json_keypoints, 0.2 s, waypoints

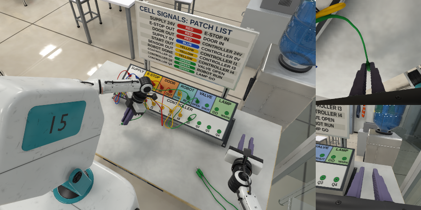R 593 -411 174, 94 0 -34, 0 -100 0, 23. L 479 164 62, -38 30 -87, -59 -81 -2, 11. Base. Camera 15 -272 981, 55 29 -79, 47 -88 0
{"right": {"points": [480.6, -411.1, 215.0, 593.3, -389.4, 173.8, 593.3, -432.8, 173.9]}, "left": {"points": [524.7, 127.7, 166.6, 469.7, 151.5, 61.4, 487.9, 176.6, 62.2]}, "base": [0.0, 0.0, 0.000]}

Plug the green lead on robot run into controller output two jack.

{"right": {"points": [480.5, -411.4, 214.8, 593.1, -389.6, 173.6, 593.2, -433.0, 173.7]}, "left": {"points": [516.7, 88.7, 206.8, 485.0, 116.7, 94.0, 497.4, 132.4, 96.2]}}
